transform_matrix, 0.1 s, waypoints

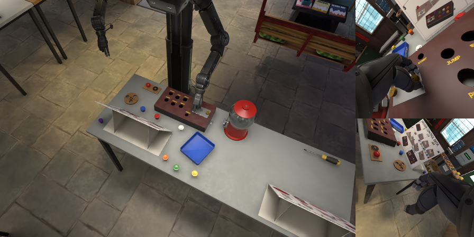R 396 -298 1013, 0 0 -100, 76 65 0, 50, tips 13 8 104, 20 71 106, 5 71 105, -8 34 56, -18 33 50. L 443 412 874, 1 1 -100, -98 -17 -2, 19, tips 13 -23 104, 20 -54 105, 5 -55 104, -8 -34 55, -18 -33 49. Base. Camera 1252 720 2090, -47 -25 -84, -48 88 0
right matrix: -0.646 0.763 -0.002 0.396 0.763 0.646 0.002 -0.298 0.002 0.000 -1.000 1.013; gripper: 0.050; thumb: 0.013 0.008 0.104; index: 0.020 0.071 0.106; middle: 0.005 0.071 0.105; ring: -0.008 0.034 0.056; little: -0.018 0.033 0.050
left matrix: 0.173 -0.985 0.014 0.443 -0.985 -0.172 0.009 0.412 -0.007 -0.015 -1.000 0.874; gripper: 0.019; thumb: 0.013 -0.023 0.104; index: 0.020 -0.054 0.105; middle: 0.005 -0.055 0.104; ring: -0.008 -0.034 0.055; little: -0.018 -0.033 0.049
base: 0.000 0.000 0.000

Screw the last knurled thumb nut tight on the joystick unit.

right matrix: -0.646 0.763 -0.003 0.397 0.763 0.646 0.001 -0.298 0.003 -0.001 -1.000 1.013; thumb: 0.013 0.007 0.105; middle: 0.005 0.070 0.106
left matrix: -0.571 -0.821 0.009 0.439 -0.821 0.571 -0.006 0.419 0.000 -0.011 -1.000 0.874; gripper: 0.000; thumb: 0.013 -0.037 0.100; index: 0.019 -0.049 0.103; middle: 0.005 -0.048 0.102; ring: -0.008 -0.034 0.051; little: -0.017 -0.033 0.046
